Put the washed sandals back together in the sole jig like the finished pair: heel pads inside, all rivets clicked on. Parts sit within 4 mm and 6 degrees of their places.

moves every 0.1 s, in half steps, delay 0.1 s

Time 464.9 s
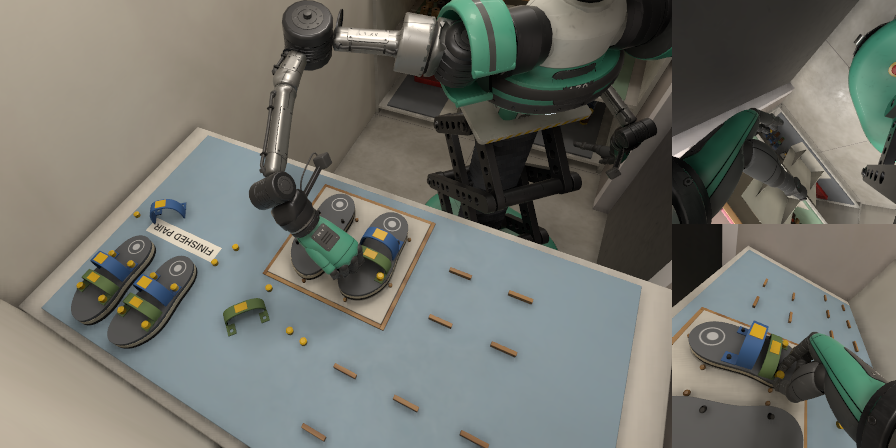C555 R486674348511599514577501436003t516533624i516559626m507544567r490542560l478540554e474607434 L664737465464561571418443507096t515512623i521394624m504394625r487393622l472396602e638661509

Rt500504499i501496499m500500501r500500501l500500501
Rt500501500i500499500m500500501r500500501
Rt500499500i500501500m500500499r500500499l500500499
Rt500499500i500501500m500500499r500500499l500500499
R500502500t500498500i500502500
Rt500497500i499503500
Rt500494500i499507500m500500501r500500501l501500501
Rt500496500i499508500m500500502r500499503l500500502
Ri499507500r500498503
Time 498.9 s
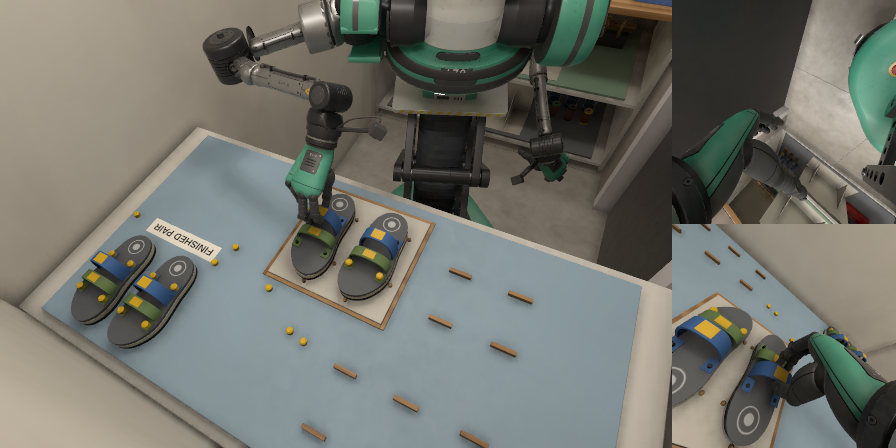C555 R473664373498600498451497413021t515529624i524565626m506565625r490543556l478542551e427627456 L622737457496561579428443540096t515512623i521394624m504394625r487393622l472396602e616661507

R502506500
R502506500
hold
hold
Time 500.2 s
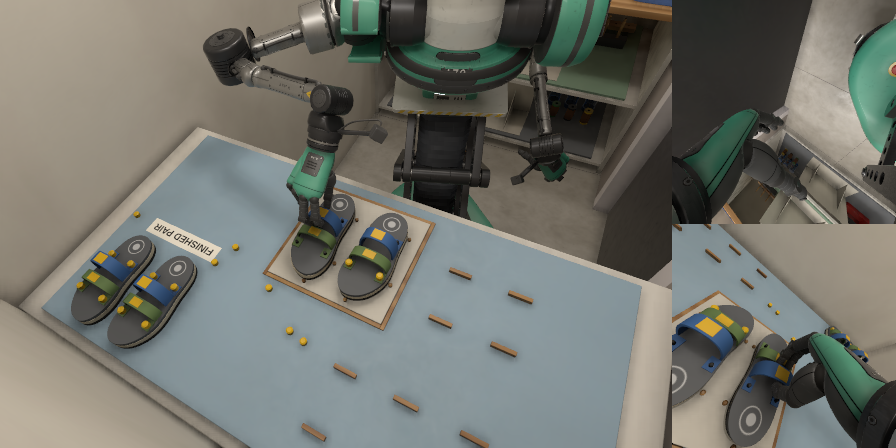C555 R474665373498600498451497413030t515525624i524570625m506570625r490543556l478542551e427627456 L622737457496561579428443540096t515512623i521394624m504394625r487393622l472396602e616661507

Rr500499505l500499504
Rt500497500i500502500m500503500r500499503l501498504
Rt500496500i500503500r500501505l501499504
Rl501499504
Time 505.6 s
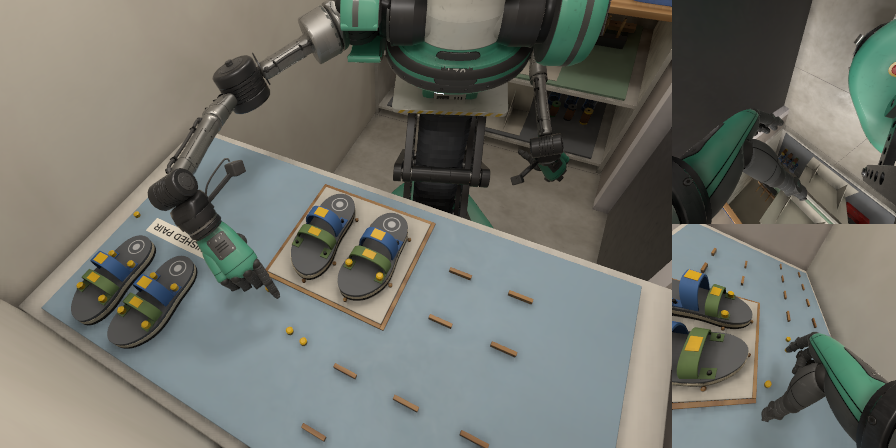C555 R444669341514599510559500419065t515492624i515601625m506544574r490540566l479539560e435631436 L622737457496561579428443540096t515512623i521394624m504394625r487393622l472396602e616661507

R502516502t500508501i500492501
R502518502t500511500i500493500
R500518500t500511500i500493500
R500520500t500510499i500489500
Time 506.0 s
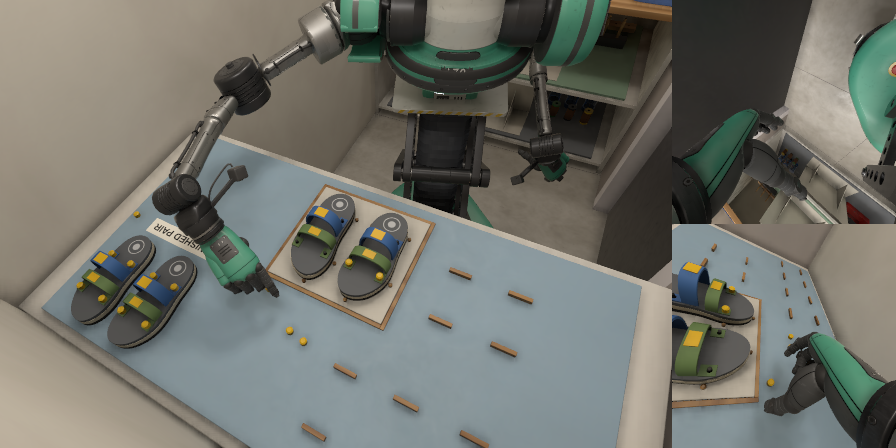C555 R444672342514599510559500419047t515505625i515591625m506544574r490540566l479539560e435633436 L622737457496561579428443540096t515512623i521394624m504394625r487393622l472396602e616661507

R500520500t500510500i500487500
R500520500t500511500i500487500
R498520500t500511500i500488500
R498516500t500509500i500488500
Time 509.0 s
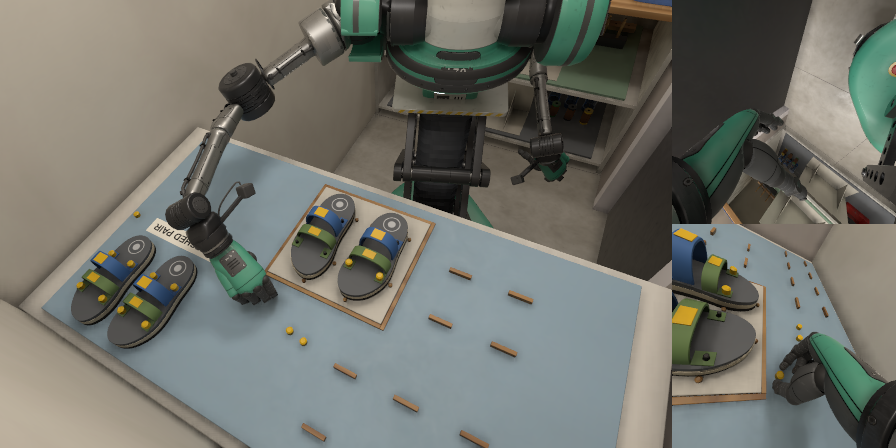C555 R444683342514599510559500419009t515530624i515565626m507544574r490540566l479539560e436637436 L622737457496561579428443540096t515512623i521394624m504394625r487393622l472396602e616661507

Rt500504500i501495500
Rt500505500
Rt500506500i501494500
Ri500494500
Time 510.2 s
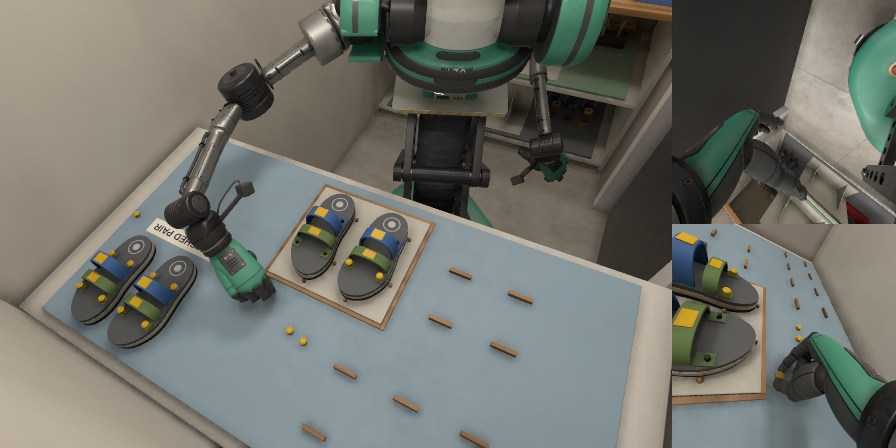C555 R444681342514599510559500419002t515534625i516559626m507544570r490540562l479539556e435636437 L622737457496561579428443540096t515512623i521394624m504394625r487393622l472396602e616661507

Rr500501498l500501499
hold
Rr500501500l500501500
R502498500
R502490502
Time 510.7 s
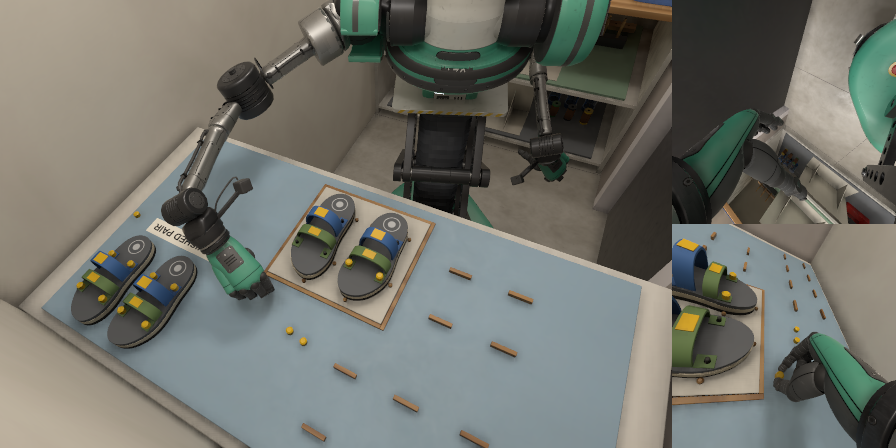C555 R444680342514599510559500419002t515534625i516559626m507544568r490541560l479540555e435636437 L622737457496561579428443540096t515512623i521394624m504394625r487393622l472396602e616661507

R501480506
R505468511
R508460517e486480518
R513462524500494500500
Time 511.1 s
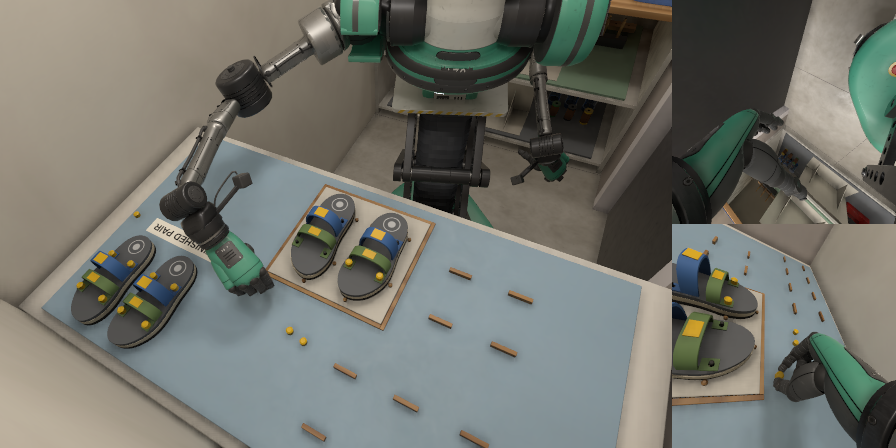C555 R445675343514599510559500419002t515534625i516559626m507544568r490541560l479540555e433633439 L622737457496561579428443540096t515512623i521394624m504394625r487393622l472396602e616661507

R521472531500488500500
R530484536500482500500
R533492540500478500500
R535498544502476498500
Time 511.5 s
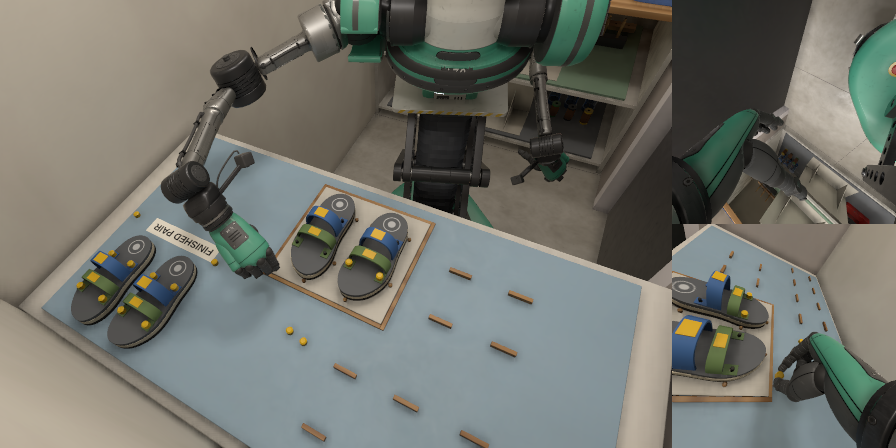C555 R450670350512599511567500426002t515534625i516559626m507544568r490541560l479540555e431632444 L622737457496561579428443540096t515512623i521394624m504394625r487393622l472396602e616661507

R535500544502476498500
R529500540500480498500t502507498i501493498
R524500533500486500500t502508498i501492498
R519504524500492500500t502507498i501493498r500501499l500500499
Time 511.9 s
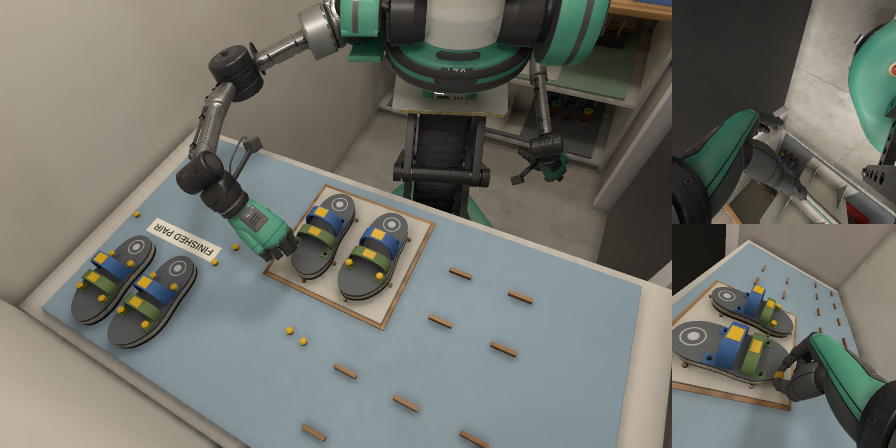C555 R457670359511599513578499437002t515534625i516559626m507544568r490541560l479540555e429632449 L622737457496561579428443540096t515512623i521394624m504394625r487393622l472396602e616661507

R514508518
R509508511t500506498
R505506509r500500501
R502502504l500500501
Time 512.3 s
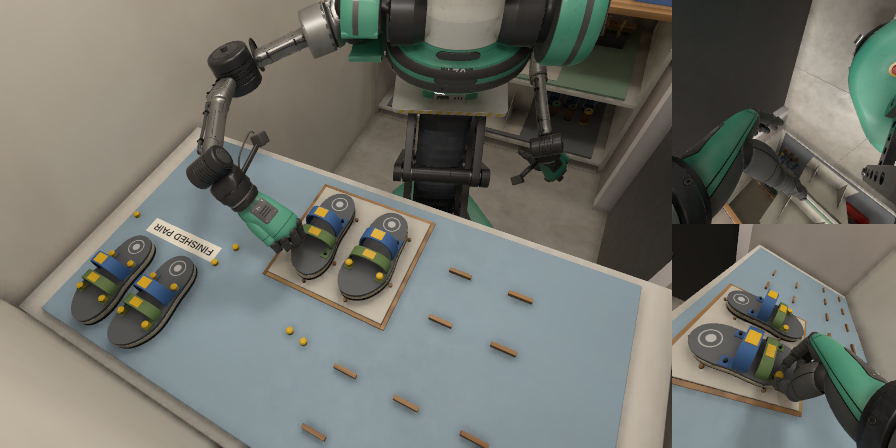C555 R459671363510599513579500439002t516534625i516558626m507544567r490542560l479540554e428632452 L622737457496561579428443540096t515512623i521394624m504394625r487393622l472396602e616661507

hold
hold
R500504500
R500508498
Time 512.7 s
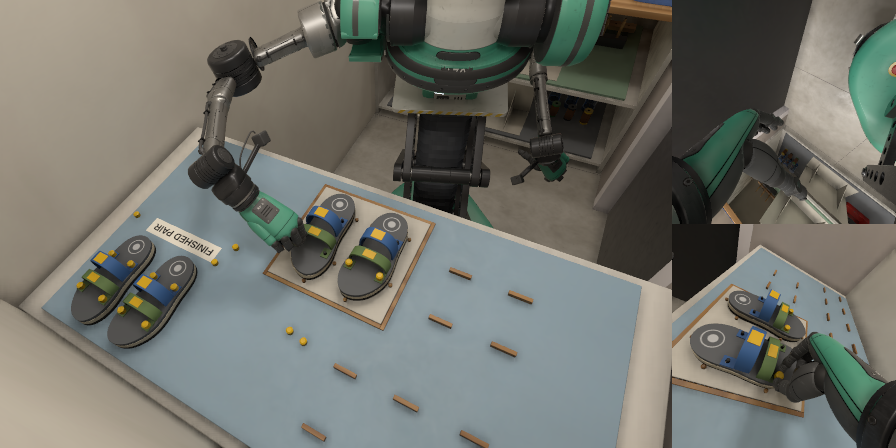C555 R459672363511599513579500439002t515534624i516558626m507544567r490542561l478540555e428632452 L622737457496561579428443540096t515512623i521394624m504394625r487393622l472396602e616661507

R500510498
R502510500
hold
hold
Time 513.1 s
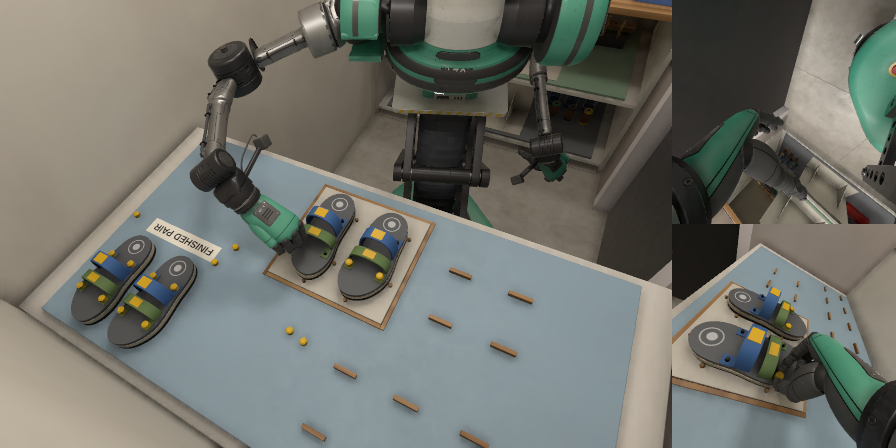C555 R460674363511599513579499439002t515533625i516558626m507544567r490542561l478540555e428632452 L622737457496561579428443540096t515512623i521394624m504394625r487393622l472396602e616661507

hold
R502504500t501512497i501491497r500500499l501500499
R502506500t502513497i502489497m500500498r500500497l500501498
R500506500t502514496i502488496m500500497
R500508500t502516495i502486495r500501497l500501498
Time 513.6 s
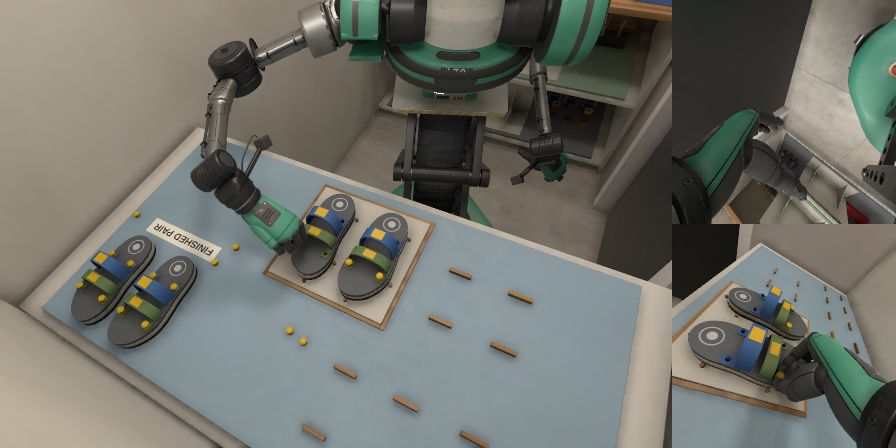C555 R460674363511599513579499439002t515534625i516557626m507544566r490542558l478541553e428632452 L622737457496561579428443540096t515512623i521394624m504394625r487393622l472396602e616661507

R500510500t502518494i502484494m500501498l500501498
R500512500t502521493i503483493m500501498r499501498
Rt503522492i504481492
Rt503524491i504479491
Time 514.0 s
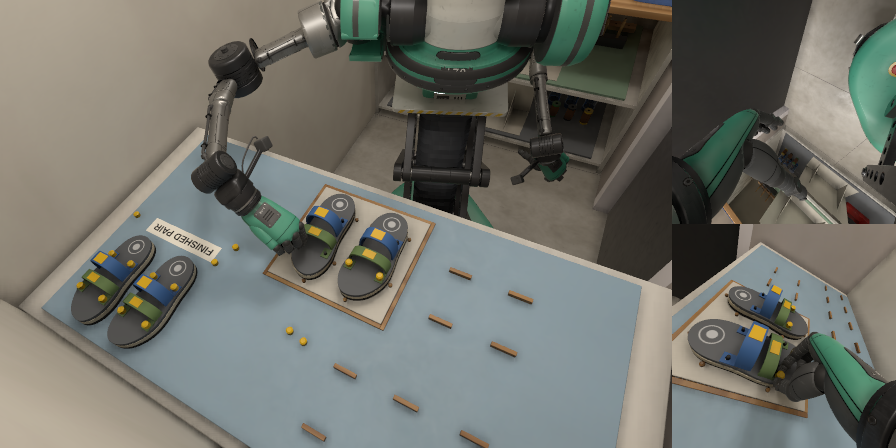C555 R460675363511599513579499439001t515534625i517556625m507545563r490543556l478542551e429633452 L622737457496561579428443540096t515512623i521394624m504394625r487393622l472396602e616661507

R500506500502500500500
hold
Ri503480491
R500506500t503521493i503482493
R500502500t503518494i502486494
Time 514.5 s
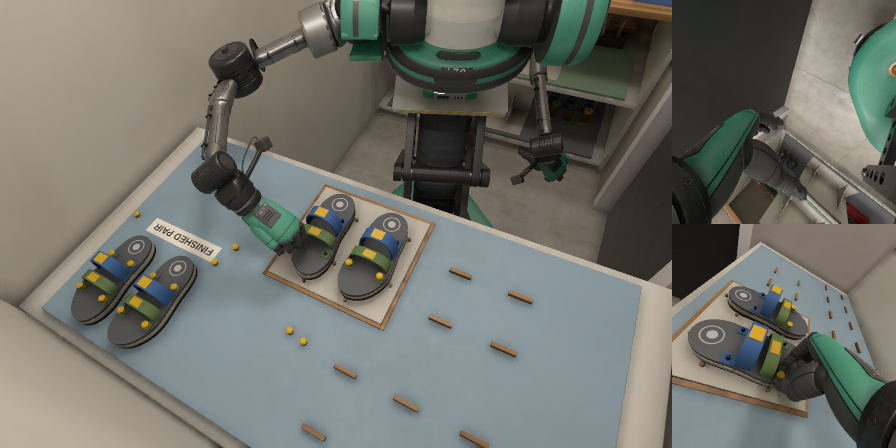C555 R460675363511599513579500439001t515535625i517556625m507545563r490543556l478542551e429633452 L622737457496561579428443540096t515512623i521394624m504394625r487393622l472396602e616661507

R500498500t503515496i502488496
R500496500t503513496i502490496
R502492500t502510497i501492497
Rt502507498i500495498m500500501r500500501l501499501
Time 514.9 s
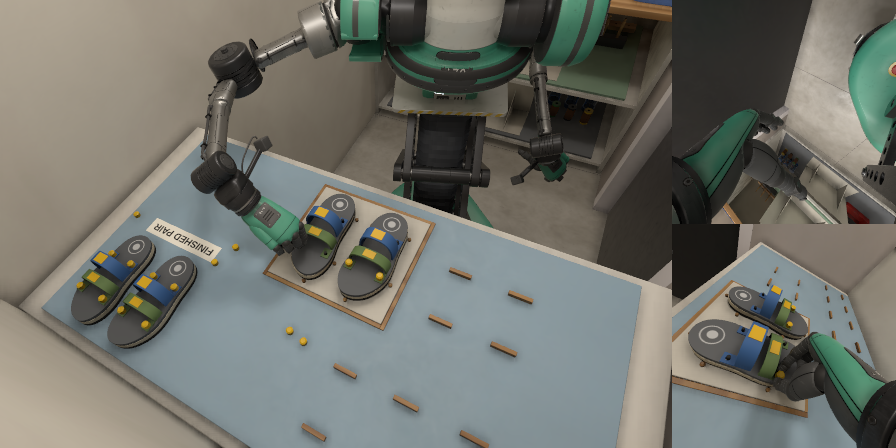C555 R460674363511599514579500439002t515535625i516558626m507545563r490543556l478542551e429633452 L622737457496561579428443540096t515512623i521394624m504394625r487393622l472396602e616661507

R500496500t502506499m500499503r500499502l501499502
Rr500499503
Rm500499503l501499502
hold
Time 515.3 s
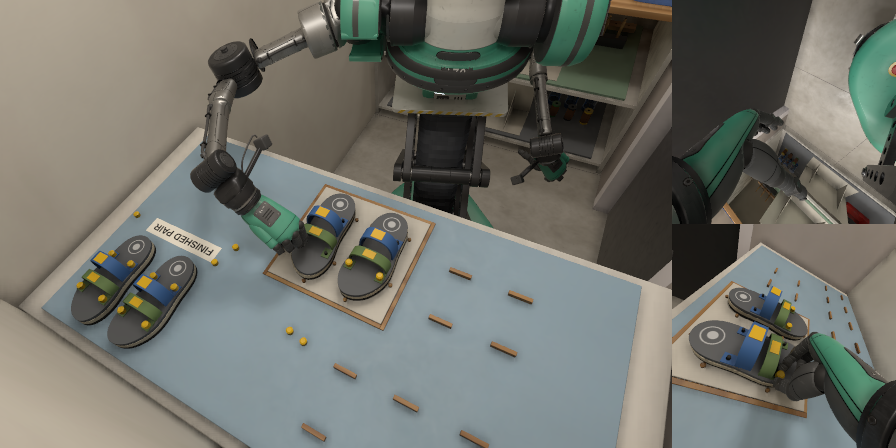C555 R460674363511599514579500439002t515534625i516559626m507544566r490542559l478541553e429632452 L622737457496561579428443540096t515512623i521394624m504394625r487393622l472396602e616661507

R500502500
R502506500
hold
Ri501494499m500500501r500500501l500500501
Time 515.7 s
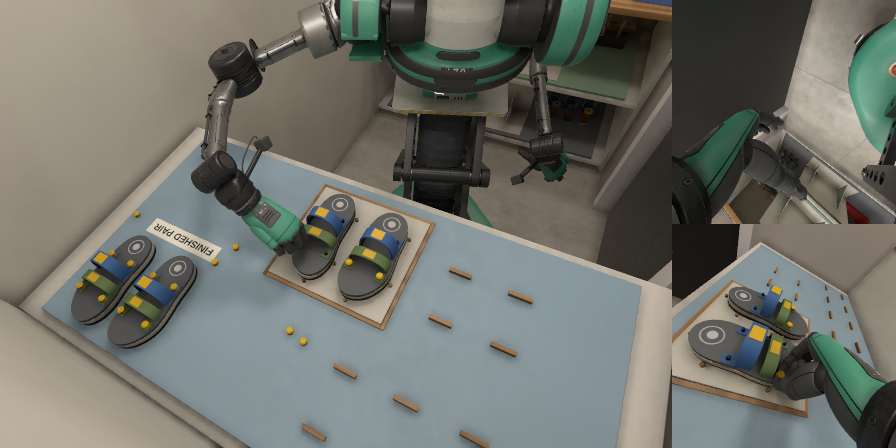C555 R460675363511599513579500439002t515534625i516558626m507544568r490542560l479540554e429633452 L622737457496561579428443540096t515512623i521394624m504394625r487393622l472396602e616661507

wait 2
Rt501505499i500496499
Rt500502499i500499499
Rt500499500i500501500
Ri500502500
Rt501498500i500502500
Rt501498500i500503500
Rt500495500i499506500m500500501r500500501
Rt500494500i499509500m500500502r500499503l500500502
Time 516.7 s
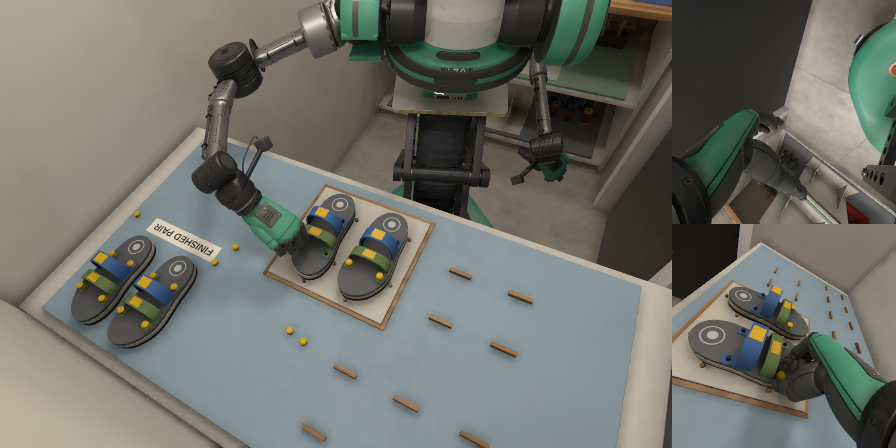C555 R460675363511599513579500439006t515531625i516560626m507544568r490542560l479540555e429633452 L622737457496561579428443540096t515512623i521394624m504394625r487393622l472396602e616661507

Rt500496499i499509499r500498503
Rt500499499m499500502r500499503
Ri500501500m499500502r500500502l500500502
Ri500498501m500500502r500500502
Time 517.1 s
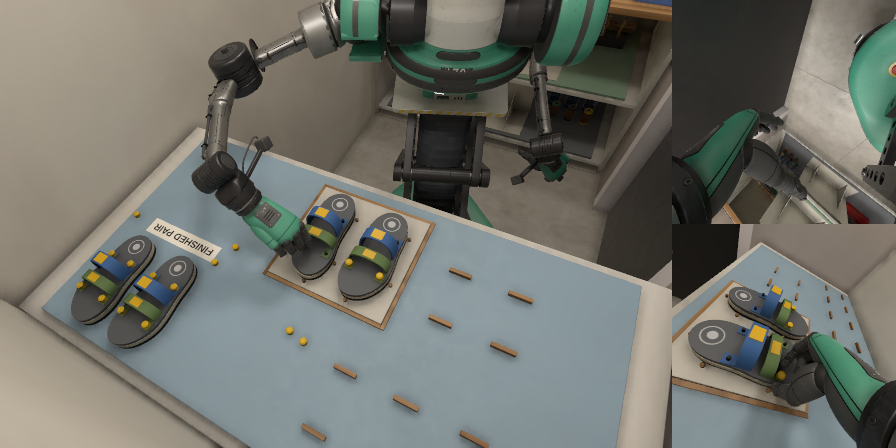C555 R460675363511599513579500439015t515527624i515570625m506544570r490540564l478540557e429633452 L622737457496561579428443540096t515512623i521394624m504394625r487393622l472396602e616661507

Ri500497500m500500502r500500502
Ri500496500m500500502l500499501
Rm500500502l501499501
Ri500499500m500500502
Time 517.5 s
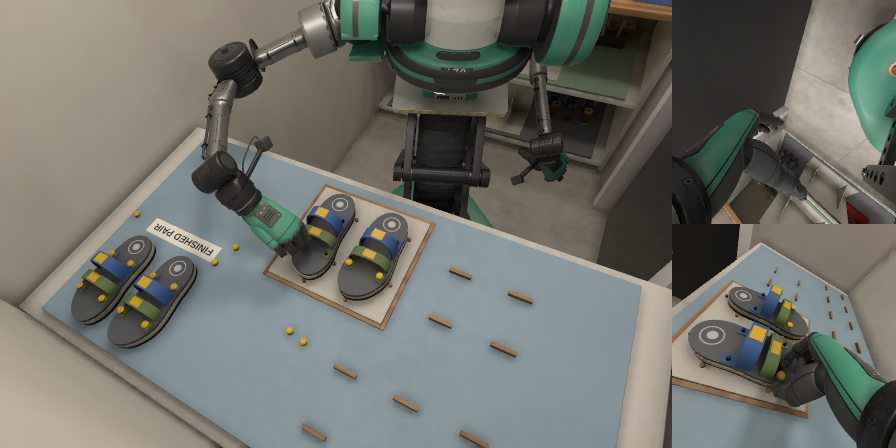C555 R460675363511599513579500439013t515527624i515566625m506543574r490540566l479539559e429633452 L622737457496561579428443540096t515512623i521394624m504394625r487393622l472396602e616661507

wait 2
R498494500
R498486498
R499480494
R498478486500502500500
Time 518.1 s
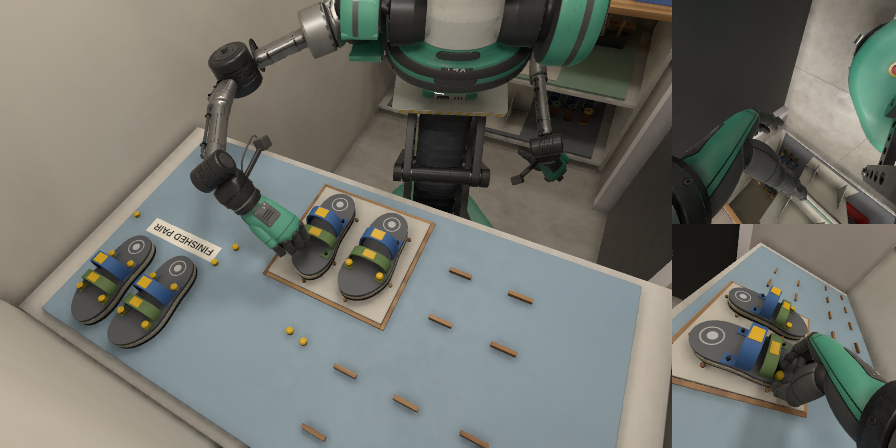C555 R460673363511599513579500439013t515527624i515567625m506543574r490540566l479539559e429632451 L622737457496561579428443540096t515512623i521394624m504394625r487393622l472396602e616661507

R494480465500512500500
R494484447500524500500e508496469
R494492433500532500500
R495496425500534500500
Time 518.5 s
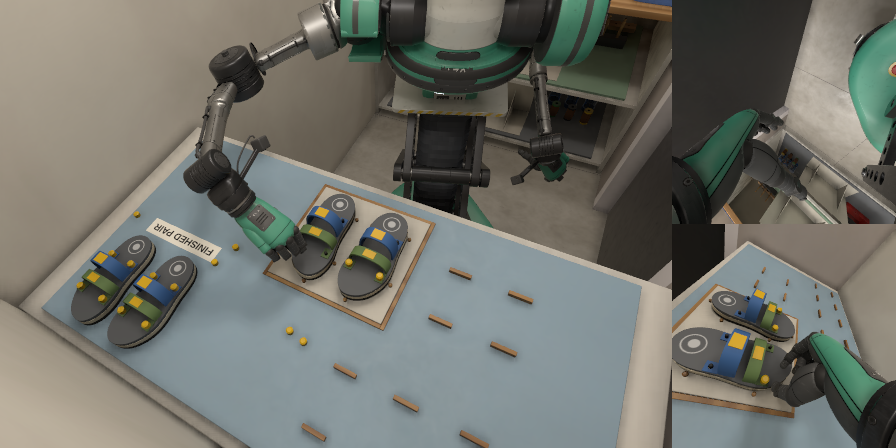C555 R458669354512598512571500430013t515527624i515567625m506543574r490540566l479539559e431632444 L622737457496561579428443540096t515512623i521394624m504394625r487393622l472396602e616661507

R495500423500534500500
R495506423498534502500
R495512425498534502500
R496518429498534502500
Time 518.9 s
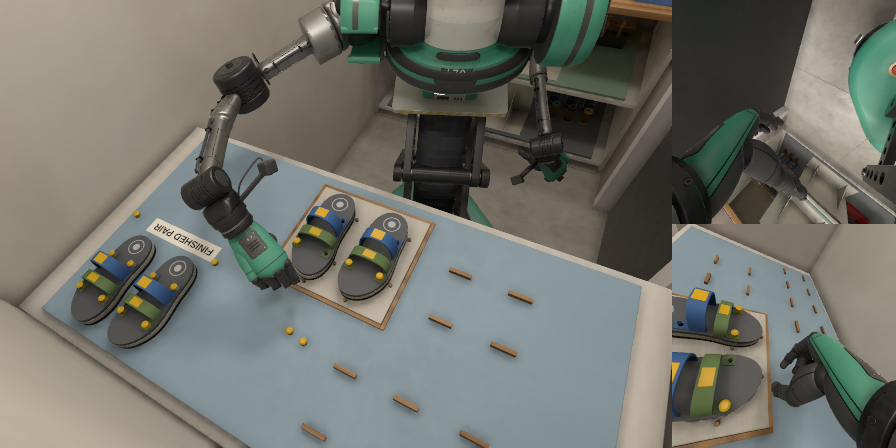C555 R457670338515598509552500414013t515527624i515567625m506543574r490540566l479539559e436633434 L622737457496561579428443540096t515512623i521394624m504394625r487393622l472396602e616661507

R496520433498534502500
R497522437498532500500
R496524449498522500500
R497526461500512502500
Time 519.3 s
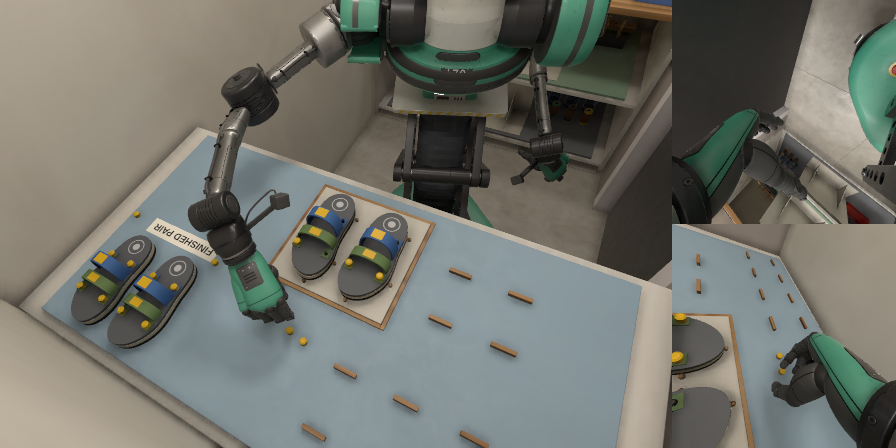C555 R457674324517598505531500405013t515527624i515567625m506543574r490540566l479539559e441635426 L622737457496561579428443540096t515512623i521394624m504394625r487393622l472396602e616661507

R497522475
R500516486
hold
hold
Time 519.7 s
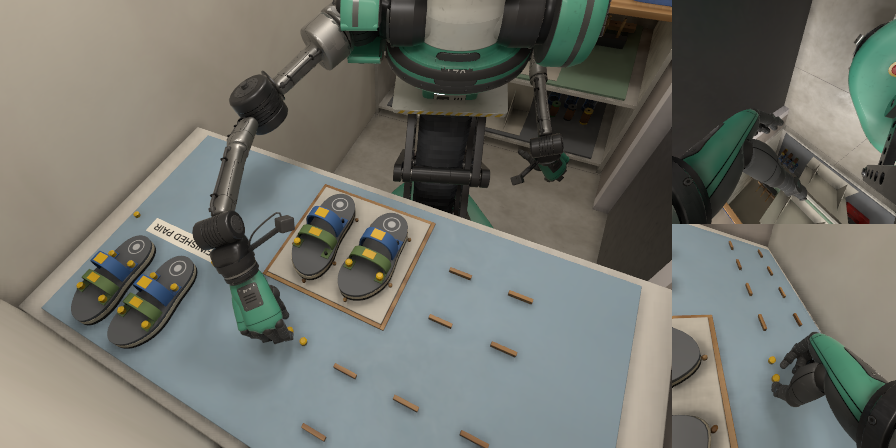C555 R456678319517598505528500404013t515527624i515567625m506543574r490540566l479539559e444635422 L622737457496561579428443540096t515512623i521394624m504394625r487393622l472396602e616661507

hold
R500506500e498496502
R500510500
R498514500
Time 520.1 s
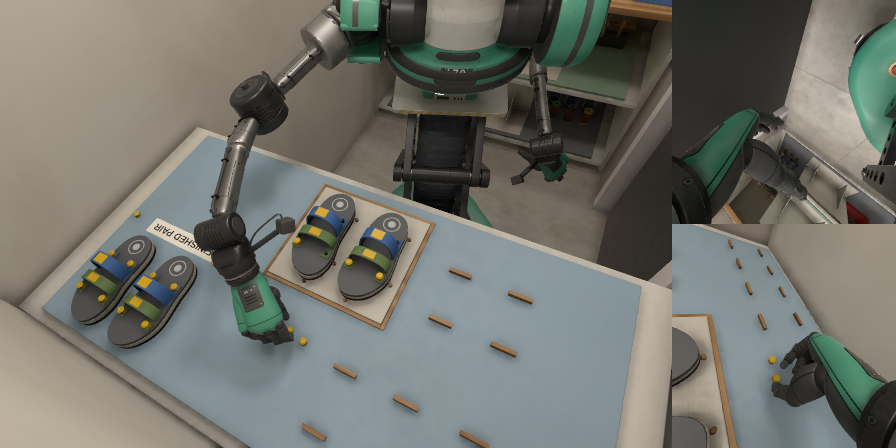C555 R456679319516599505528500404013t515527624i515567625m506543574r490540566l479539559e444635423 L622737457496561579428443540096t515512623i521394624m504394625r487393622l472396602e616661507

R500518502
R500516500
R500512500
R500508500
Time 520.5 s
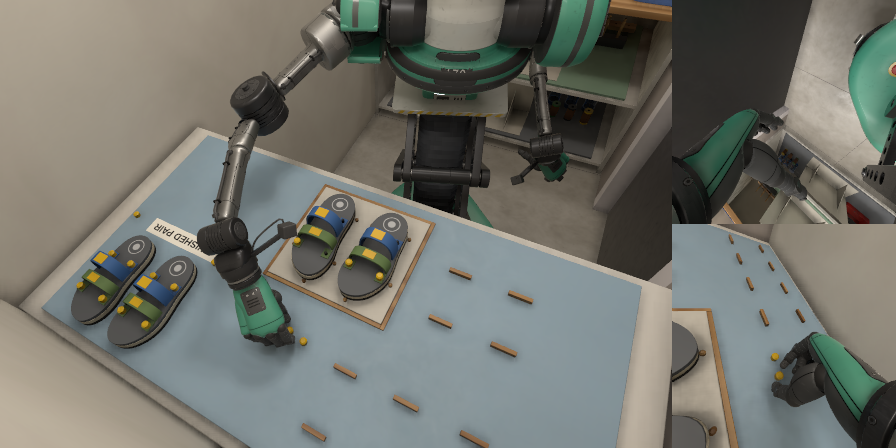C555 R456683319516599505528500404013t515527624i515567625m506543574r490540566l479539559e445636423 L622737457496561579428443540096t515512623i521394624m504394625r487393622l472396602e616661507

R500506502
R500506502
hold
Rt500499500
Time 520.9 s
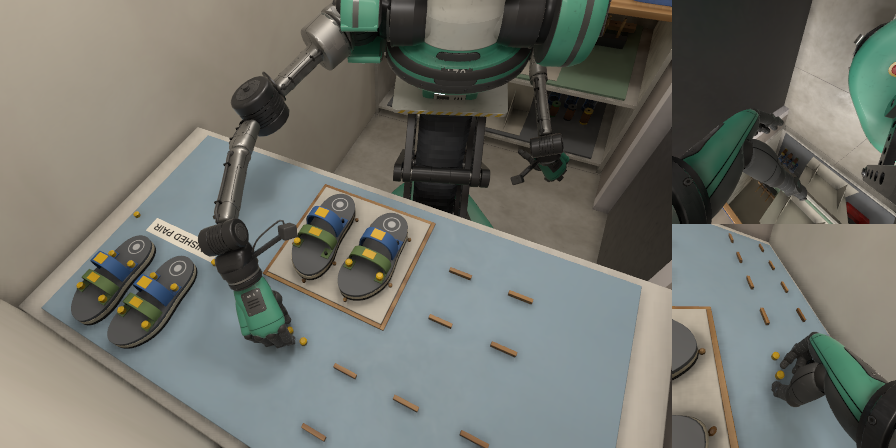C555 R456683319516599505528500404012t515527624i515566625m506543574r490540566l479539559e445636423 L622737457496561579428443540096t515512623i521394624m504394625r487393622l472396602e616661507

hold
Rt500501500i500498500
R500506500t500503499i500496499m500500499r500500499
R500506498t500505499i500495499m500500497r500500497l500500498
Rt500505499
R500506498m500500497r500500497l500500497
Rt500503500i500498500m500500497r500500497
Rt500503500m500500497l500500498
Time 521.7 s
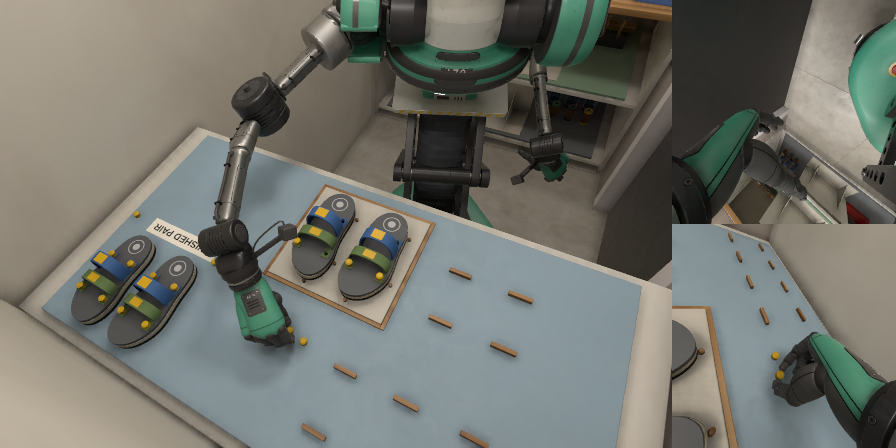C555 R456683319516599505528500404007t516531623i515562624m507543571r490540563l479539556e445636422 L622737457496561579428443540096t515512623i521394624m504394625r487393622l472396602e616661507

Rt500504499i501497499m500500497r500501497l500501498
Rt500505499i501497499m500500497l500501498
Rt500505499i500497499r500501498l500501498
Rm500501498r500501498l500501498
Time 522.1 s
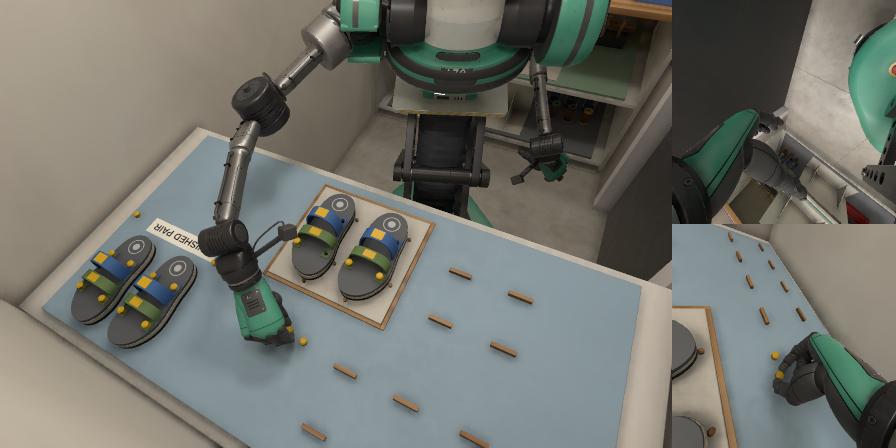C555 R456683319516599505528500404004t516533623i516559624m507543567r490541560l478540554e445636422 L622737457496561579428443540096t515512623i521394624m504394625r487393622l472396602e616661507

hold
Rm500501499r500501499
Rr500501499
Rm500500499
hold
R500504498
R500496498
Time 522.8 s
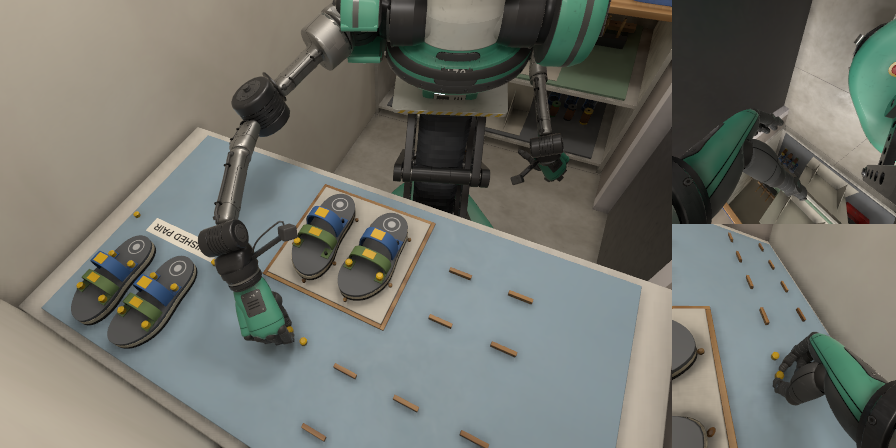C555 R456683319516599505528500404004t516533623i516559624m507544564r490542557l478541552e445636422 L622737457496561579428443540096t515512623i521394624m504394625r487393622l472396602e616661507

R500490500
R500482500t499502500i500498500
R500480500t499500500i500500501m500500501r500500501l501500501
R500486500t500501500i500499500m500500502r500499502l501499502
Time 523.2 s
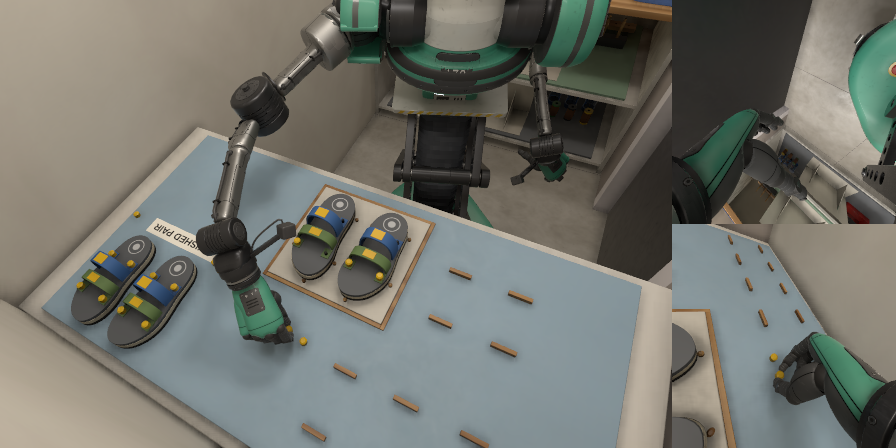C555 R456680319516599505528500404004t515533624i516560625m507544564r490542558l478541552e445635422 L622737457496561579428443540096t515512623i521394624m504394625r487393622l472396602e616661507

Rt501502500i501498500m500500503
hold
Ri500497499r500500501
R500498502
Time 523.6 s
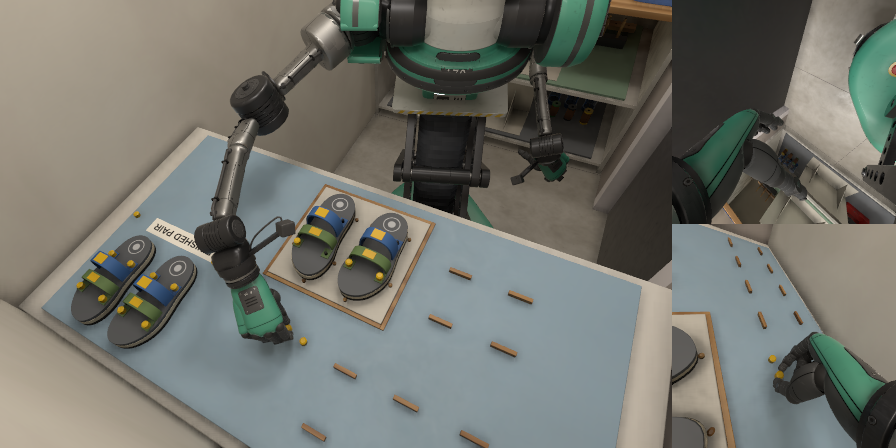C555 R456680319516599505528500404004t515533624i516560625m507544567r490541560l479540554e445635422 L622737457496561579428443540096t515512623i521394624m504394625r487393622l472396602e616661507

R502488504t500503499i500497499l500500501
R505476507
R509462513
R510456519500498500500
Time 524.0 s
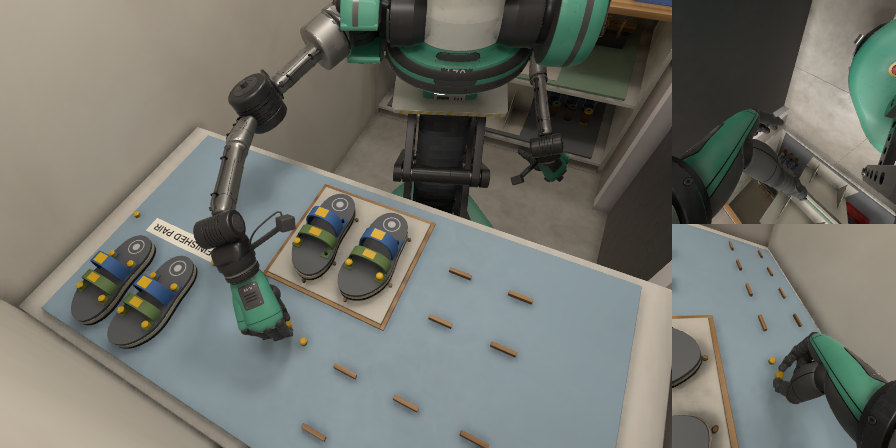C555 R457675320516599505528500404003t515534624i516560625m507544567r490542560l479540555e443634424 L622737457496561579428443540096t515512623i521394624m504394625r487393622l472396602e616661507

R513464524500488500500
R515476526500478500500
R515488530500470498500
R516494532500466498500
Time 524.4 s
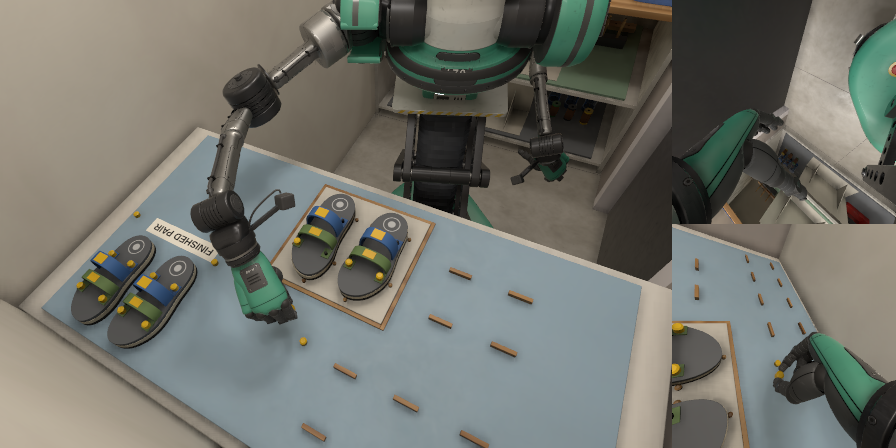C555 R460670326515599507541500409003t515534624i516560625m507544567r490542560l479540555e440633427 L622737457496561579428443540096t515512623i521394624m504394625r487393622l472396602e616661507

R516498534500466500500
R516500534500466500500e495496505
R518500534502464498500
R518498534502464498500
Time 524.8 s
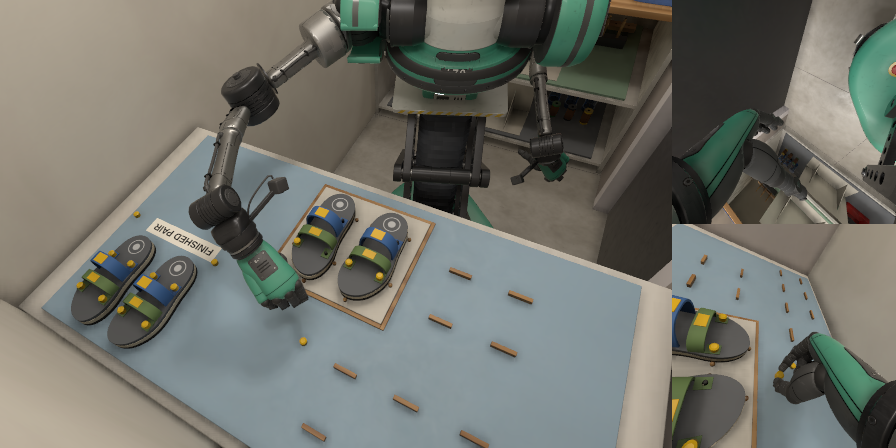C555 R463669333513599510563500422003t515534624i516560625m507544567r490542560l479540555e440633428 L622737457496561579428443540096t515512623i521394624m504394625r487393622l472396602e616661507

R518500534500466500500t501503500i501496499
R516500534500466500500i500497499l500500499
R516500534502464500500t501502500
R516500532502464500500t500503499
